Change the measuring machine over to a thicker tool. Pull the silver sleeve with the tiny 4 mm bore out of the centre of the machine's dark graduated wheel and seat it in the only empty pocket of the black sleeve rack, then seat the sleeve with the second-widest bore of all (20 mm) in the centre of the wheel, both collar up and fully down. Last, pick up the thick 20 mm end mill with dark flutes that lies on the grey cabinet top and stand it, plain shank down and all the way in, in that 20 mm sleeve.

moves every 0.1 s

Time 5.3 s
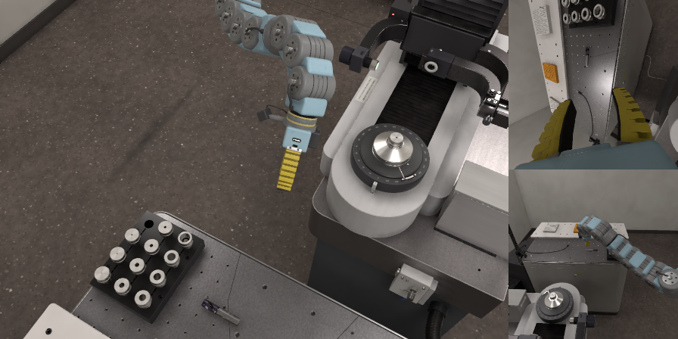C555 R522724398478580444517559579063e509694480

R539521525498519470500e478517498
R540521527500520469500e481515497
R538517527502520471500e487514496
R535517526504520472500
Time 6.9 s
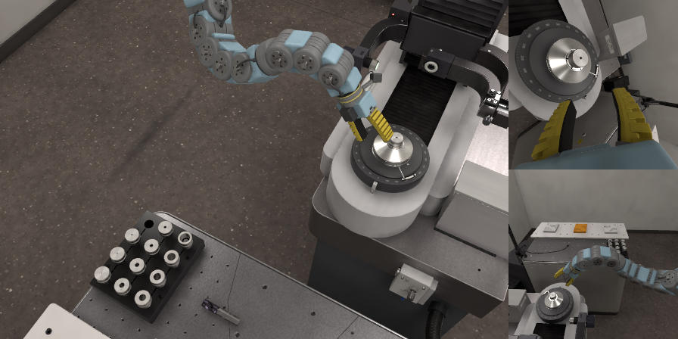C555 R583747445555576466553437443063e502726487

R518502516527524477500
R517501513528523477500
R515501510528523478500
R512502508529522480500e501518512
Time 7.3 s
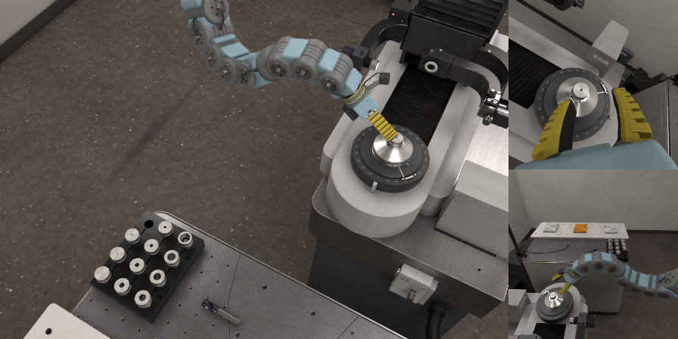C555 R591748452569567474505459409063e504735493

R510503506528519482500e500516510
R509503503526517484500
R510507503518511488500
R511511502508505494500
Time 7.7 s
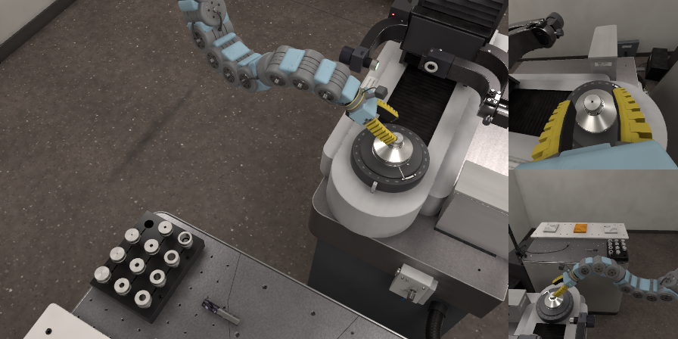C555 R596750454578559479476497403063e506741497

R508509500502502498500
R503503500500501499500
hold
hold
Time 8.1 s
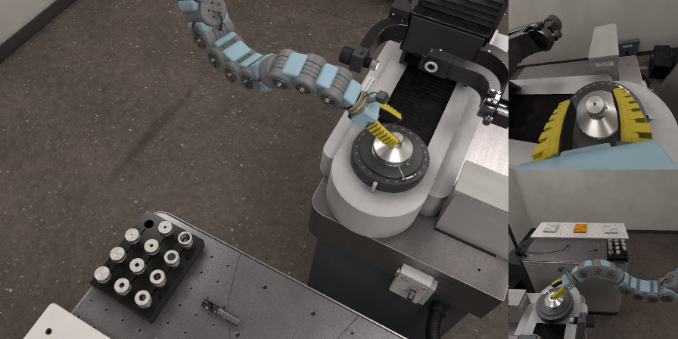C555 R598752454579557479474500404063e507742499

R504507499
R507515499
R508517500
R507514499
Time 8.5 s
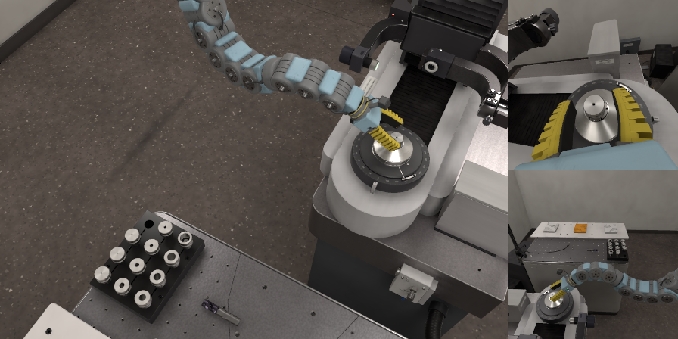C555 R600758453579557479474500403063e508744499

R505511499
R503508500
R502504500
R501501500
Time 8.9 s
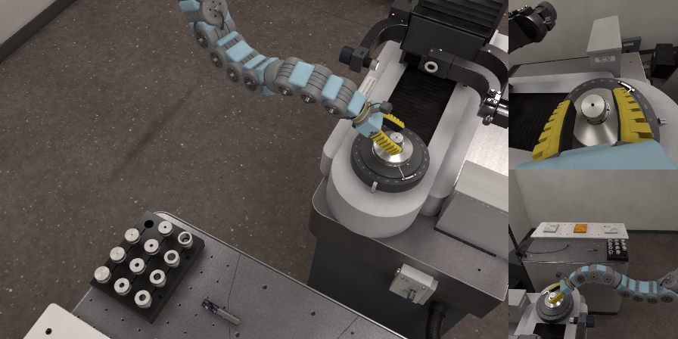C555 R602761453579557479474500403063e509745500

hold
R500500500500500500460
R500500500500500500460
R500500500500500500460
